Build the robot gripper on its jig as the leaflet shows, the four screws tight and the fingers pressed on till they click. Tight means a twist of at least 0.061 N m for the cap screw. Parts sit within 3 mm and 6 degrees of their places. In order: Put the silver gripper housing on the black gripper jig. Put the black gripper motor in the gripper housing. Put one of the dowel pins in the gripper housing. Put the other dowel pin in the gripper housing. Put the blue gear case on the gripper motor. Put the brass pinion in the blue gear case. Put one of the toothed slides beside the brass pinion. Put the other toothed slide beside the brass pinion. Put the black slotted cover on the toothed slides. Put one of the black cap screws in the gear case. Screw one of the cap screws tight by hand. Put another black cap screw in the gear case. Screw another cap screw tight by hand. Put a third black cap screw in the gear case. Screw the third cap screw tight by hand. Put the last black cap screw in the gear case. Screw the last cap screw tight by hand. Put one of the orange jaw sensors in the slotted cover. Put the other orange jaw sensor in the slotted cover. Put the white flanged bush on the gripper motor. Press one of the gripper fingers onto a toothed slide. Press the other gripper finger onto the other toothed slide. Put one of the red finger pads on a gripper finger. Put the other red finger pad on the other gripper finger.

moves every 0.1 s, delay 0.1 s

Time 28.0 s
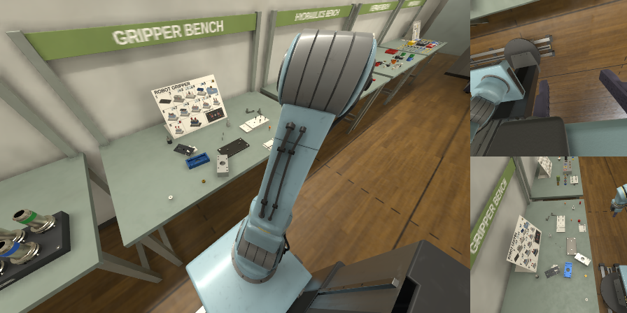C547 R566592380500600499578500562072e531517309

hold
R495503500
R488507501500501500500
R478513502500503500500
R467519502500504500500
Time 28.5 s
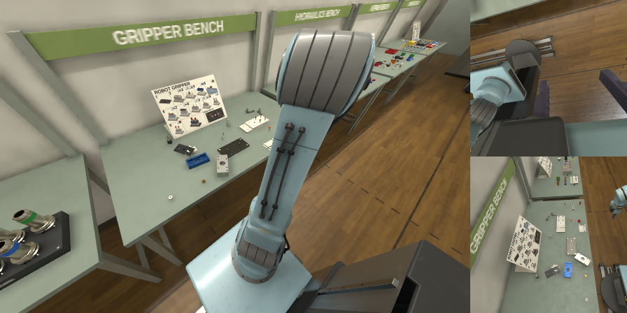C547 R562594380500600499579500561072e530517309

R457524502500506500500
R453526503500508500500
R451527503500510500500
R449528503500511500500
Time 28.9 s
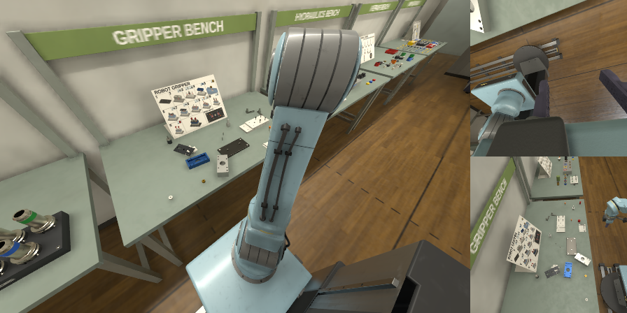C547 R543605381500600499585500553072e527517309

R450528503500511500500
R450529503500512500500
R451528503500512500500
R450528503501512500500
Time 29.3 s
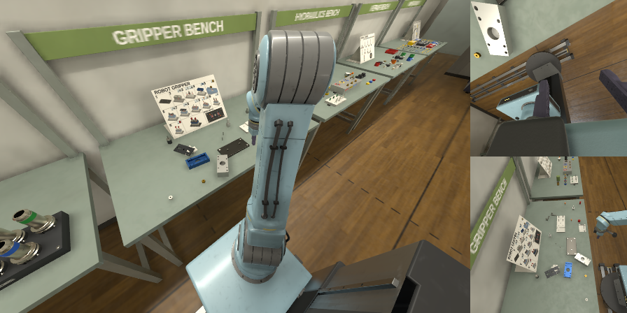C547 R521617383501600499593500537072e522518315

R449528503501512500500
R450528503500512501500
R451529503500511501500
R452531504500510500500
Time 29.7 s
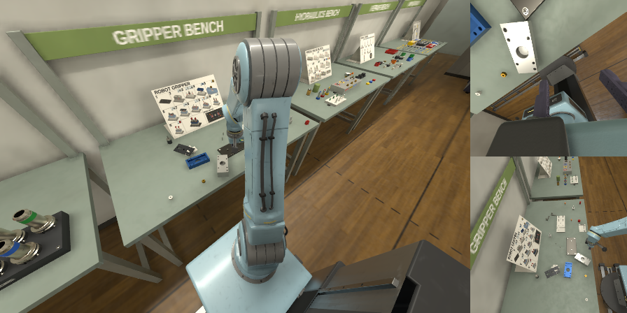C547 R499630384500600499598500520072e514522324

R456532503500508500500
R463532502500507500500
R473528502500505500500
R484523501
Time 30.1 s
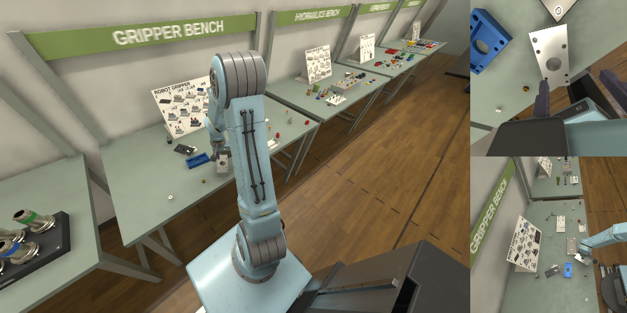C547 R481644385501600499600499509072e503529335

R494514500500501501500
R499505500
hold
hold
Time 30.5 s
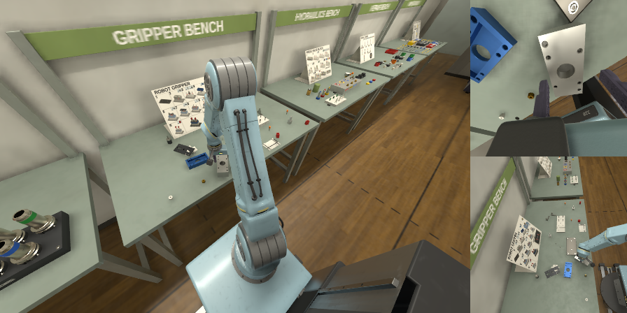C547 R478649385500600499600500507072e499532340

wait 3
R500505501
R499510501
R499515501
R499517501
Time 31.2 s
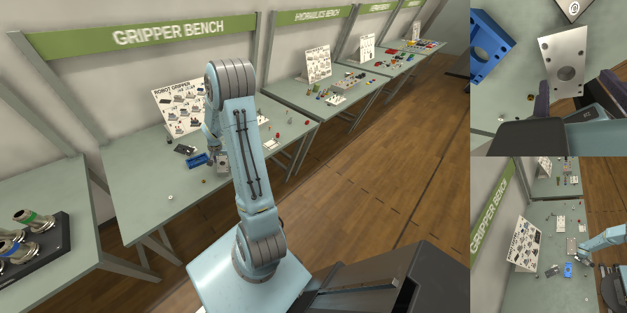C547 R478651385500600499600500507072e499533341

R500516500
R500512500501499499500
R501507500
R501504500500500500500
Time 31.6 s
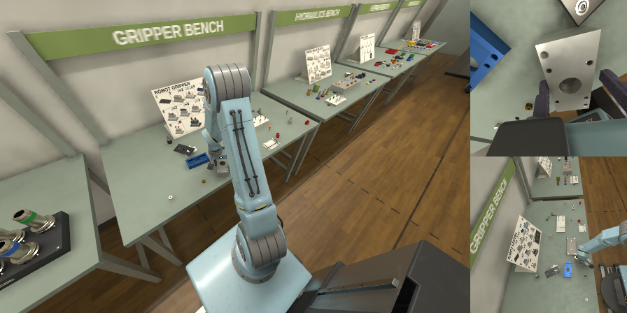C547 R478657386501600500600499508072e496537345

hold
hold
hold
R500500500500500500460
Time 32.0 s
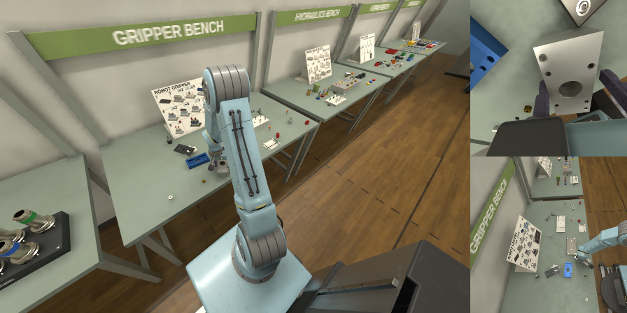C547 R479658386501600499600499508072e497537346

R500500500500500500460
R500500500500500500460
R500500500500500500460
R500500500500500500490
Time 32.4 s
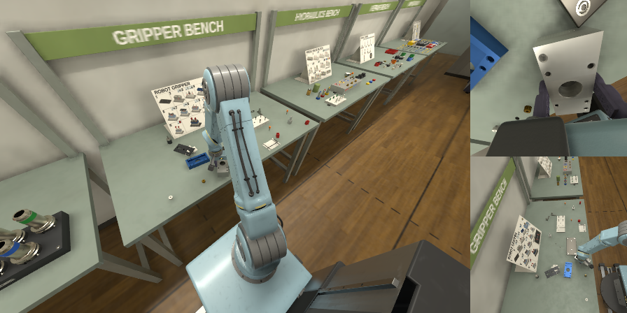C547 R479658386501600499600499508056e497537346

R500500500500500500490
R500500500500500500490
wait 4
R500491500
R501481502500501500500
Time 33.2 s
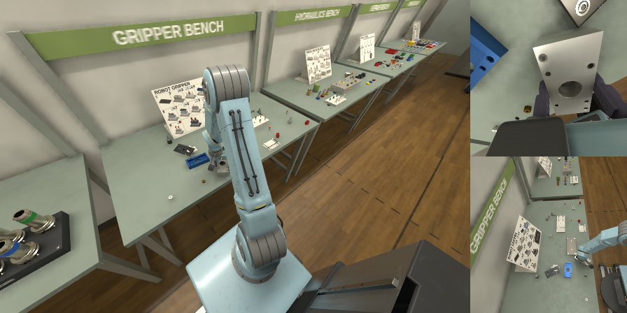C547 R479658386501600500600499508055e497537346

R506474511500506500500
R511473522500513499500
R518478536500524499500
R524486547501534500500
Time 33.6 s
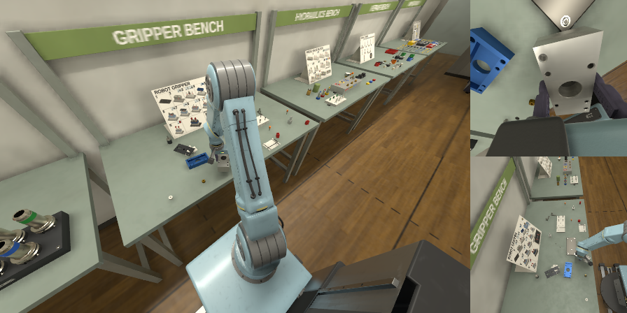C547 R481650390501600499600499498055e500534342

R527493554501540500500
R527496554500541499500
R526500550500537499500
R524503545500529500500
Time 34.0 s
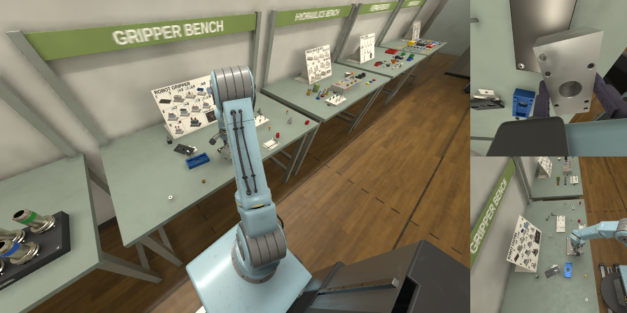C547 R492646412501600499583499444055e500541351

R518506533500519500500
R510508519500509499500
R503505507
R501500502500501500500
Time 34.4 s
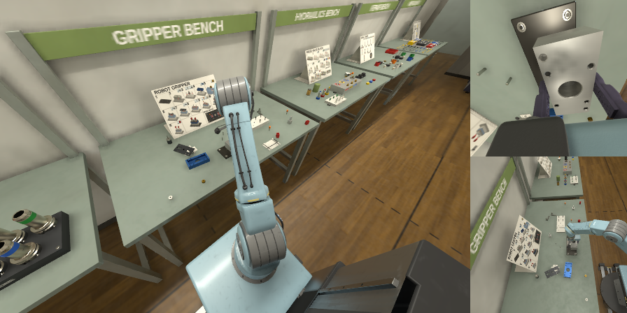C547 R500649427501600499561499421055e500550360

R501497500500500500500
hold
R500498499
hold
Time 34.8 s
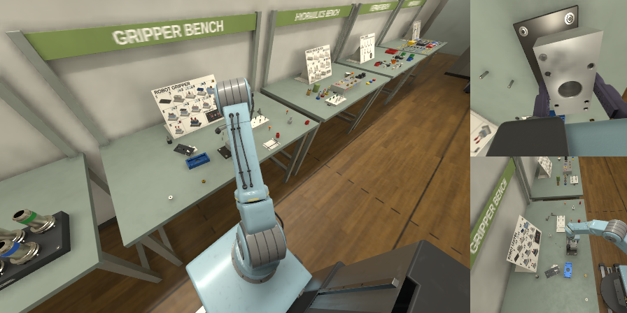C547 R500650428501600500561499421055e501551361

hold
R499498500
R497500501499500499500
R496501501
R496501501
R497500501
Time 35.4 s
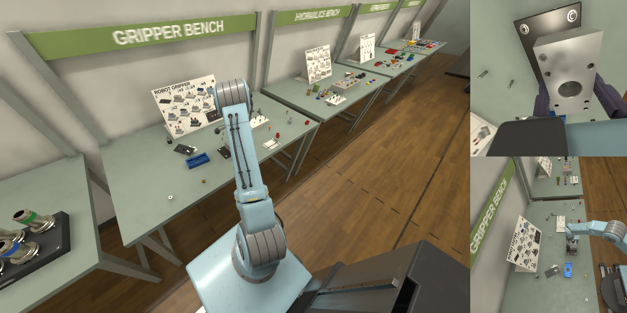C547 R499651428501600499561499421055e500551361

R497501502
R496501501
R496500501
R496500501
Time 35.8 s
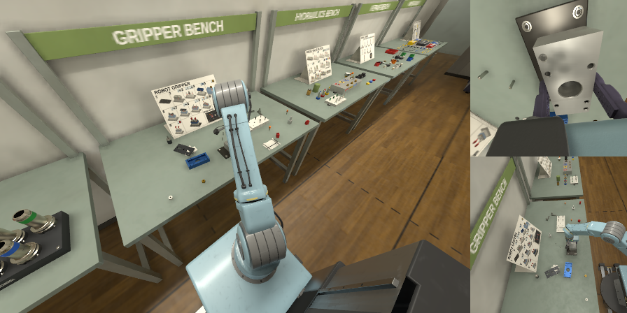C547 R497652429501600499561499421055e499553362

R497500501
R497500501
R499500501
R500501500
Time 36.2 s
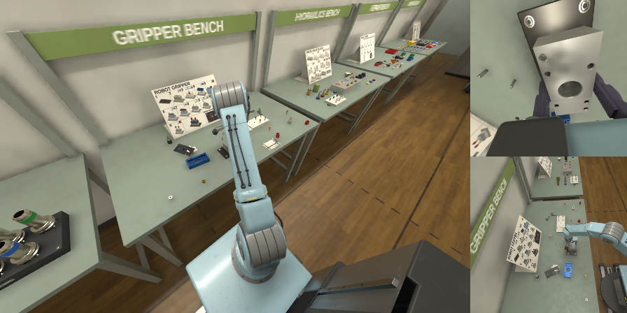C547 R496653429501600499561499421055e498554362

R500501499
R500501499
R500501500
R501501500
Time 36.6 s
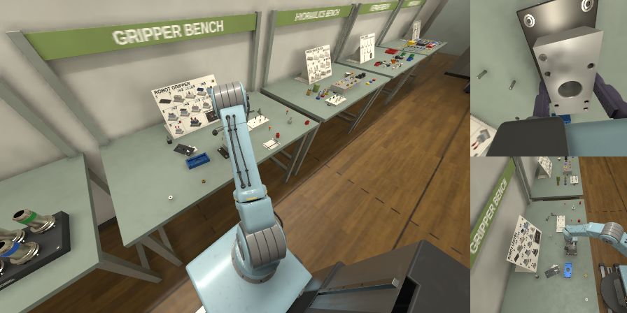C547 R496654429501600499561499421055e498554363

R500500499
R500500499
R500500499
R500500500
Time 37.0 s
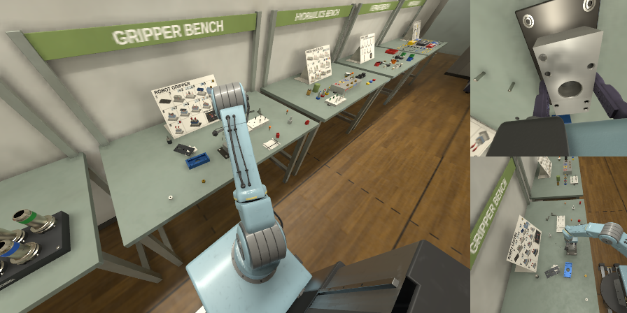C547 R496655429501600499561499421055e498555363

R500500500
hold
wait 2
R500500499500500499514
R500500499500500499510
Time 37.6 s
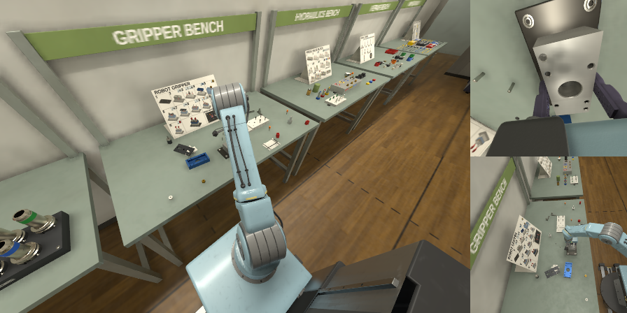C547 R496656429501600499561499421055e498555364

hold
R501500500500500500500
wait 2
R500500500
R500498501
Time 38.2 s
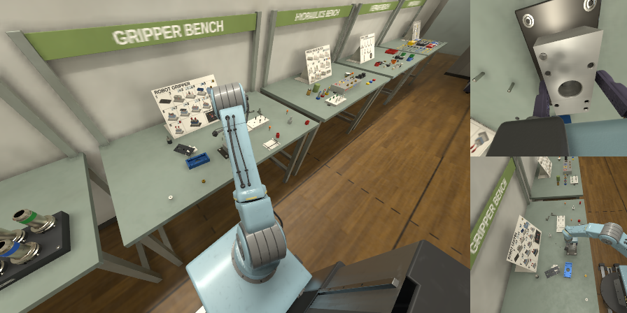C547 R496656429502600500561499421066e497555363

R500491501
R499483501
R494480500500501501500
R486481501500502502478
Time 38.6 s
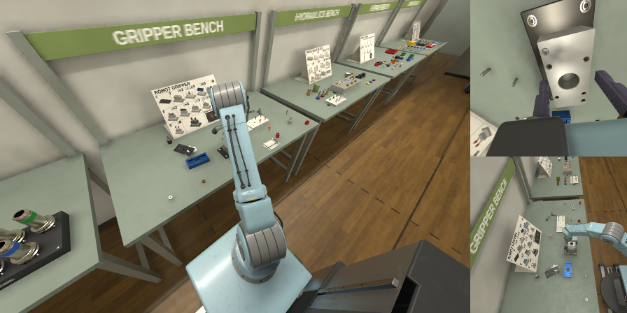C547 R495651430501600500561499421066e497553362

R472485504500505504500
R457490506500508507500e491502499
R446495506500511510500e490506501
R442497507500513512500
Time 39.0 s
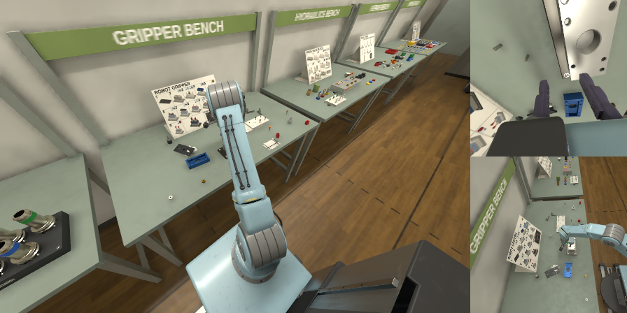C547 R481645432493600500553503415044e495553361

R439498507499515514500
R439499507499516516500
R440499507498516516500
R439500507496516517500
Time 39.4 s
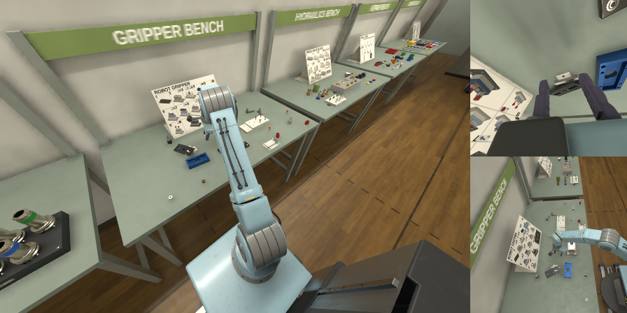C547 R454644435473596503530511405044e488557362

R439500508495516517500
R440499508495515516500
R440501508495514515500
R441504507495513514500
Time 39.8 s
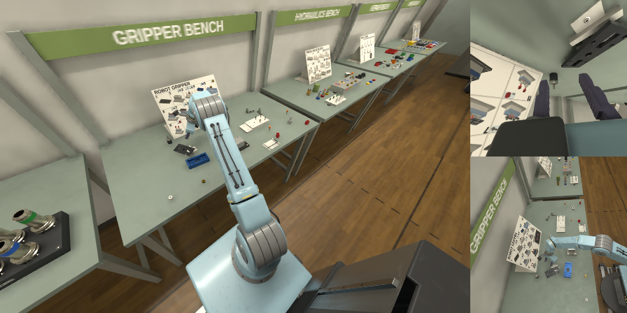C547 R428644438452588504505508400044e482565365

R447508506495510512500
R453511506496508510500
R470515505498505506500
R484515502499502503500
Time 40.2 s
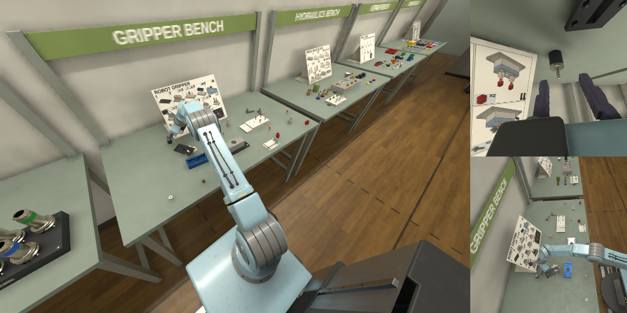C547 R406648440440580506490500401044e473579367

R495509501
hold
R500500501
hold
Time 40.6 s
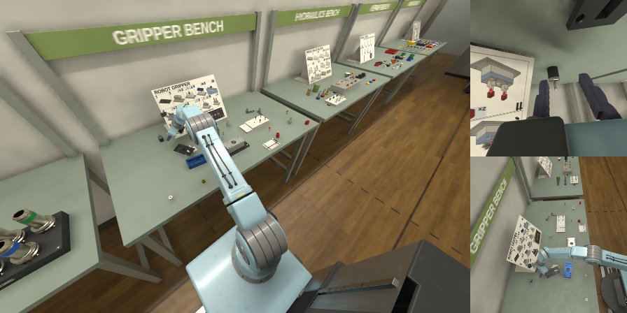C547 R404651440439579506489499401044e471584369

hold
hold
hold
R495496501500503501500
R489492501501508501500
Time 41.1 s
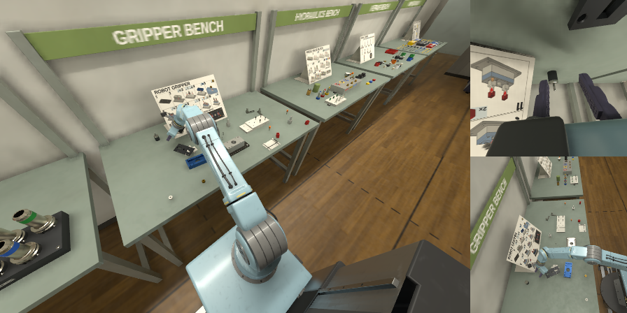C547 R404651441439579506489499401044e471584369

R481492503502517502500
R474496504502525503500
R471500505503528506500
R472502505503526508500
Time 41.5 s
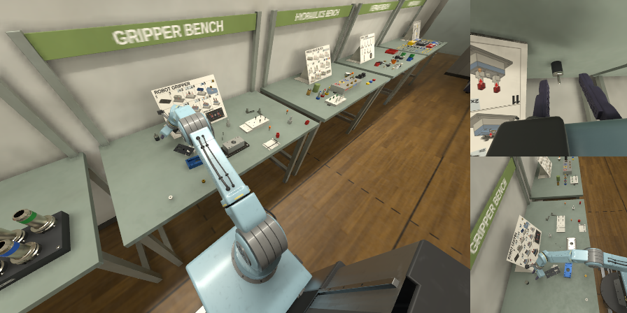C547 R396649442440577522466501406044e465581364

R480506504503518506500
R487510502502510503500
R494507501
hold
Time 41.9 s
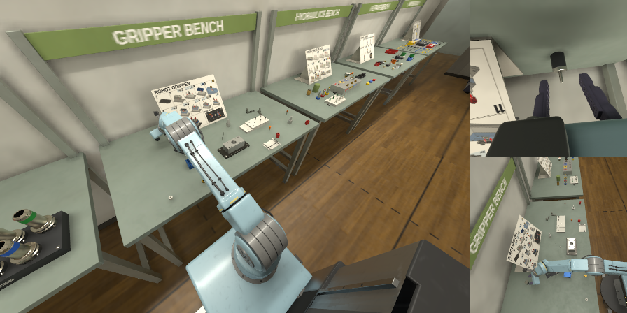C547 R387651444443570542441500419044e457583358

R500500500
hold
hold
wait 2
R495502502502501503500
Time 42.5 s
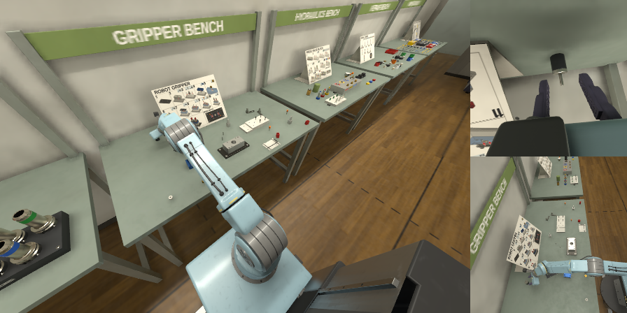C547 R386652444443570542441500419044e457584358

R491504504504501505500
R488507507504500506500
R488508509503500505500
R489509508502500503500
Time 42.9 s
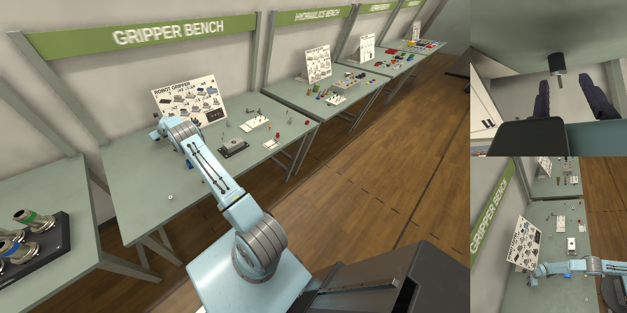C547 R382654446438564546440500420044e458587360

R491508505
R494505502
R496503500
R498500500
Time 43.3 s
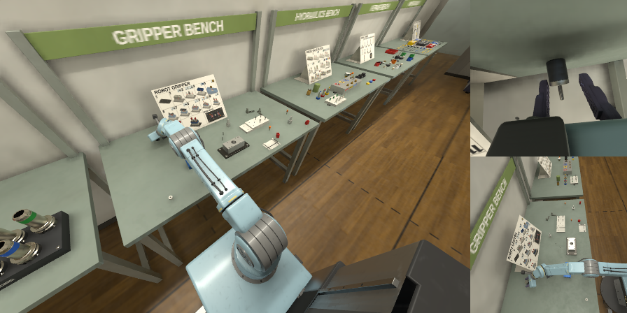C547 R379657448437562547440500420044e456595361

hold
hold
R500500500500500500460
R500500500500500500460
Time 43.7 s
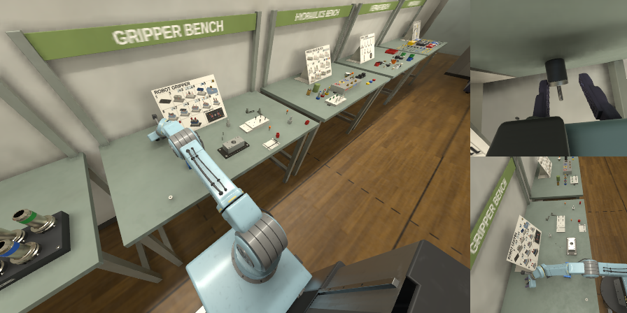C547 R379657448437562547440500420043e455596361

R500500500500500500460
hold
hold
hold
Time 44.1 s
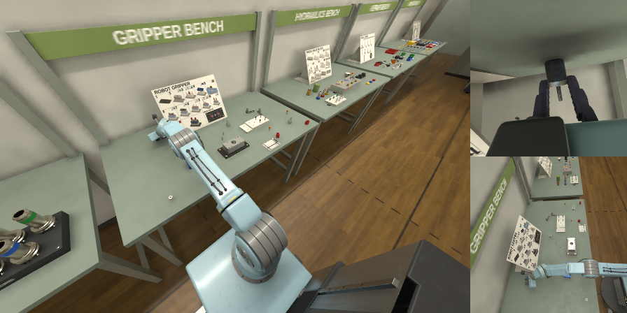C547 R379657448437562547440500420027e455596361

hold
hold
R501491500
R504481499500499500500
R513469497500498500500
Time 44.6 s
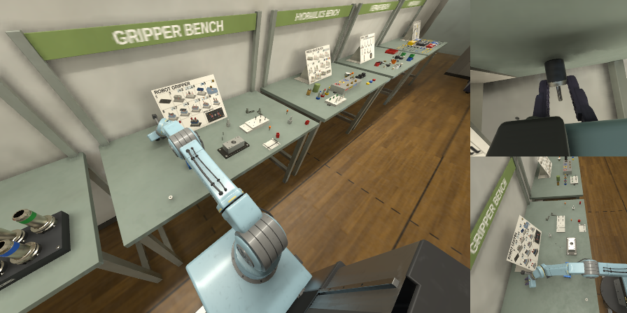C547 R379656448437562547440500420027e456595361

R525464496500496500500
R541467494500495500500
R552477492500494500500
R558487490499493500500
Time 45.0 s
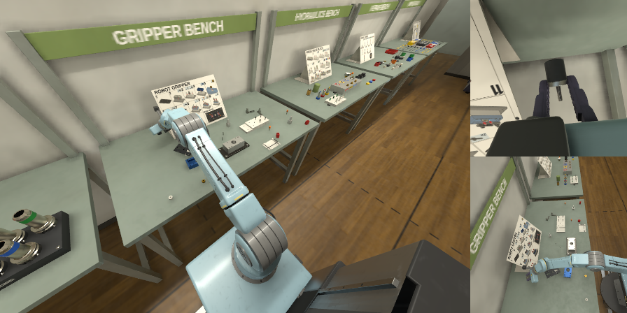C547 R389642446435562544444500417027e466577362

R559493489499492500500
R559496490500492500500e564478513
R560498490500491500500e563483510
R560498490499491501500e555486504
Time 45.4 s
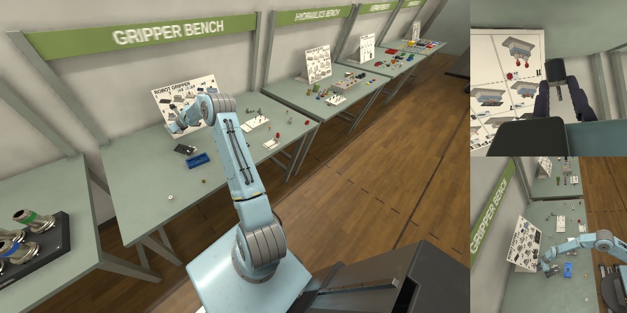C547 R415638442431562536454500411027e493562367

R560499489499491501500e550488500
R561498489500491500500e547489497
R562499489500491500500
R560499490499491500500
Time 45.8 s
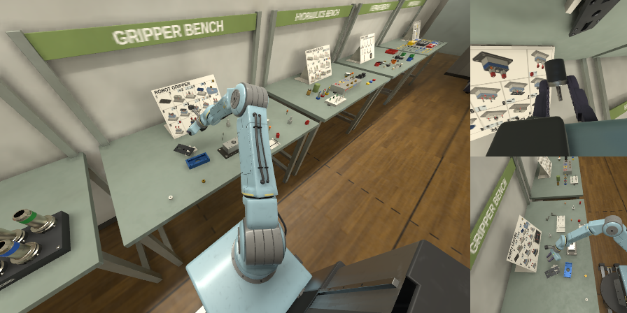C547 R441636437426561527466500406027e515557367

R560500490499491500500
R561499490500492500500
R562499490500493500500
R562500490499493500500
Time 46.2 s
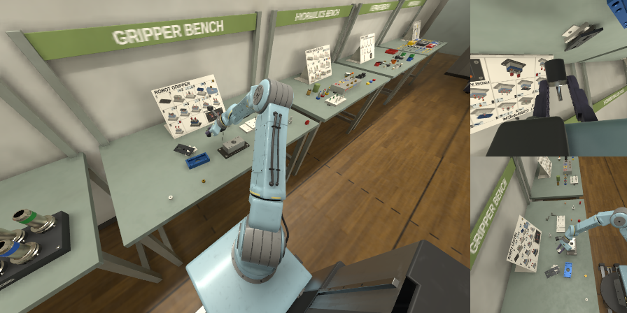C547 R467635433423561517478500402027e532553364

R560503490499494500500
R552506491499495500500
R542508493
R525511497500498500500e518508500
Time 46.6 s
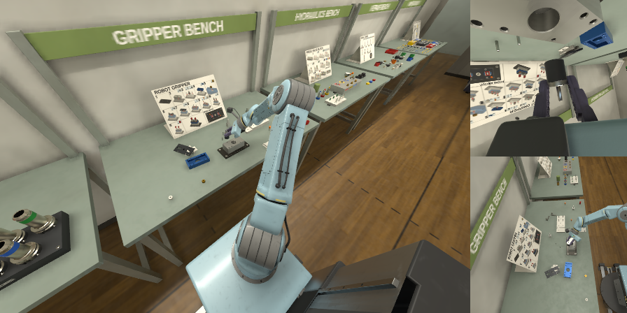C547 R492636428422561510487499401027e545553361

R512513499
R504510500
hold
hold
